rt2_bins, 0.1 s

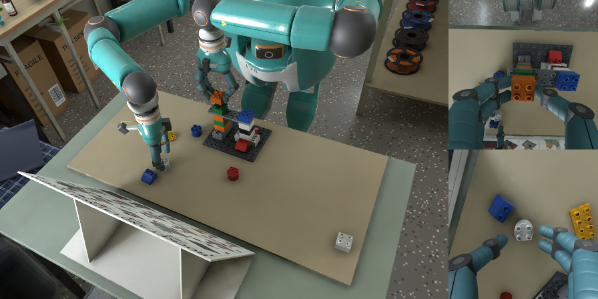R 558 -148 53, 0 0 -100, -90 -44 0, 43, tips 0 -31 145, 12 30 146, -12 29 146. L 388 -48 155, 0 -1 -100, 11 99 -1, 27, tips 0 22 145, 12 -22 146, -12 -22 147. Base. Camera 1056 305 784, -59 -31 -75, -38 92 -8

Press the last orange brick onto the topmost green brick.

0 128 128 128 128 128 128 168 128 128 128 128 128 128 128 128 128 128 128 126 128 128 128 230 128 128 128 128 128 128 128 128 128 128 128 128
